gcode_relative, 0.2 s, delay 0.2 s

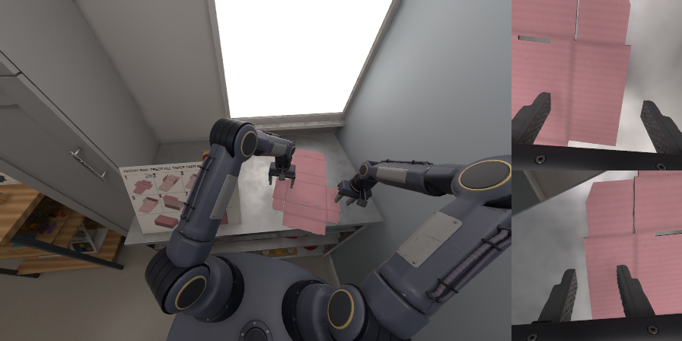R 487 -285 54, 0 9 -100, 3 100 9, 40. L 529 -6 42, -9 -7 -99, 2 100 -7, 92. Base. Head 12 52. Camera 48 15 740, 60 13 -79, 21 -98 0

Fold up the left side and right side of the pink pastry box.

T1 G91 G1 X0.6 Y0.5 Z-9.7
T2 G91 G1 X-3.7 Y2.0 Z-13.1 A0.0 B-0.5 C-0.3 S40.4
